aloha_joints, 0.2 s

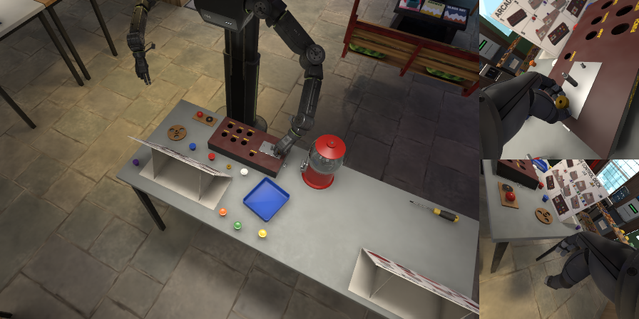R joints -13 63 -11 115 66 -45 -18, 396 -297 953, 0 0 -100, 76 65 0, 50, tips 13 8 104, 20 71 106, 5 71 105, -8 34 56, -18 33 50. L joints 9 63 -29 63 112 -40 -69, 438 507 875, 0 0 -100, -87 49 0, 24, tips 15 -22 105, 21 -57 105, 5 -59 105, -8 -34 48, -18 -34 43. Torso joints 880. Base. Camera 1252 721 2090, -47 -25 -84, -48 88 0
[0.157, 1.103, -0.510, 1.097, 1.956, -0.706, -1.202, 0.29, 0.015, -0.022, 0.105, 0.021, -0.057, 0.105, 0.005, -0.059, 0.105, -0.008, -0.034, 0.048, -0.018, -0.034, 0.043, -0.220, 1.104, -0.200, 2.009, 1.152, -0.780, -0.308, 0.62, 0.013, 0.008, 0.104, 0.020, 0.071, 0.106, 0.005, 0.071, 0.105, -0.008, 0.034, 0.056, -0.018, 0.033, 0.050, 0.880, 0.000, 0.000, 0.000]

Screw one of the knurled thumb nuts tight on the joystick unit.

[0.145, 1.245, -0.742, 1.329, 1.600, -0.299, -0.345, 0.32, 0.015, -0.020, 0.105, 0.021, -0.058, 0.105, 0.005, -0.059, 0.105, -0.008, -0.034, 0.049, -0.018, -0.034, 0.043, -0.216, 1.103, -0.202, 2.008, 1.151, -0.783, -0.307, 0.62, 0.013, 0.007, 0.105, 0.020, 0.071, 0.106, 0.005, 0.070, 0.105, -0.008, 0.034, 0.056, -0.018, 0.033, 0.050, 0.880, 0.000, 0.000, 0.000]
